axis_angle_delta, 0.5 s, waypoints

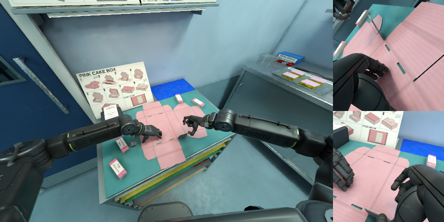R 457 -138 967, -13 51 -85, 97 25 0, 28, tips 13 11 91, 13 68 92, 5 36 63, -8 34 56, -18 33 50. L 460 45 886, 6 2 -100, -24 97 1, 81, tips 13 11 103, 18 -90 104, 3 -90 105, -11 -90 102, -24 -88 86. Base. Head -5 46. Camera 134 -8 1451, 69 -6 -72, -9 -100 0

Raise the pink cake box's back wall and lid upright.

right position: -0.1 0.0 0.0; gripper: 2.8; thumb: 0.0 0.0 0.0; index: 0.0 0.0 0.0; middle: 0.0 0.0 -0.1; ring: 0.0 0.0 0.0; little: 0.0 0.0 -0.1
left position: -0.1 0.1 -1.5; rotation: 0.99 0.08 0.11 0.2; thumb: 0.0 0.0 0.0; index: 0.0 0.0 0.0; middle: 0.0 0.0 0.0
base: 0.0 0.0 0.0
head: -0.2 -0.1
